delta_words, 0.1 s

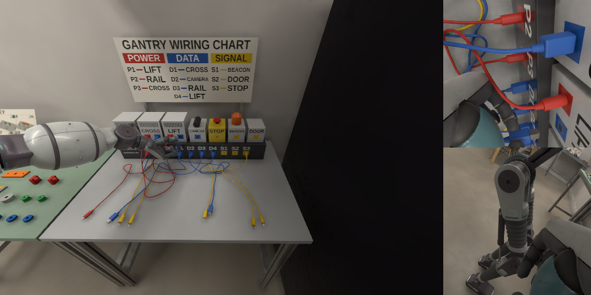R 471 594 -227, 0 100 -4, -100 0 2, 12, tips 24 36 133, 26 81 136, 8 54 93. L -210 469 640, 91 3 42, 3 -100 0, 1, tips 25 -42 133, 29 -70 136, 9 -56 78. Base. Head 0 37. Camera 606, 0 60 80, 100 0 0

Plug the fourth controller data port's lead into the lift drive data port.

R right 0 close 1t500499500i500499500m500500500 L down 1 away 11 ccw 1 close 1t504482491i502517489m500500500 B500500500 E499500
